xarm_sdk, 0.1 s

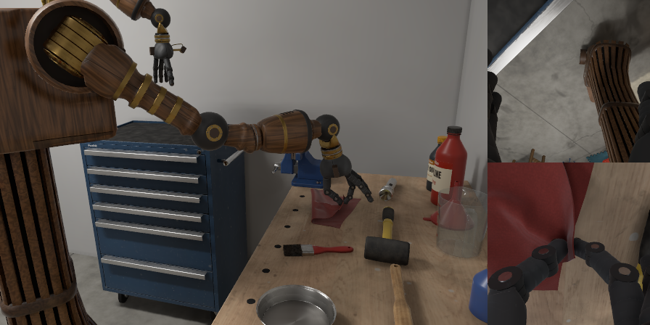R 748 -352 54, 25 -8 -97, 78 -58 24, 0, tips 0 -9 146, 23 78 145, 0 6 148, -23 78 145. L 435 371 377, 0 0 -100, 0 -100 0, 126, tips 0 76 145, 23 -74 147, 0 -74 147, -23 -74 147. Camera -13 -1232 534, 42 86 -30, 89 -45 -3
right.set_servo_cartesian([748.2, -352.2, 54.3, 165.8, -4.7, 54.4])
right.set_gripper_position(0)
right.move_thumb(0.0, -9.5, 146.0)
right.move_index(23.0, 78.0, 145.3)
right.move_middle(0.0, 6.4, 148.2)
right.move_ring(-23.0, 78.0, 145.3)
left.set_servo_cartesian([434.7, 370.5, 377.1, 180.0, 0.0, 0.2])
left.set_gripper_position(850)
left.move_thumb(0.0, 75.8, 144.9)
left.move_index(23.0, -74.1, 146.5)
left.move_middle(0.0, -74.1, 146.5)
left.move_ring(-23.0, -74.1, 146.5)

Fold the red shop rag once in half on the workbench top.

right.set_servo_cartesian([730.8, -363.9, 49.5, 169.4, -2.0, 50.4])
right.move_thumb(0.0, 2.5, 140.2)
right.move_index(23.0, 77.9, 145.4)
right.move_middle(0.0, -12.1, 139.4)
right.move_ring(-23.0, 77.9, 145.4)
left.set_servo_cartesian([434.0, 372.2, 376.8, 180.0, 0.0, 0.4])
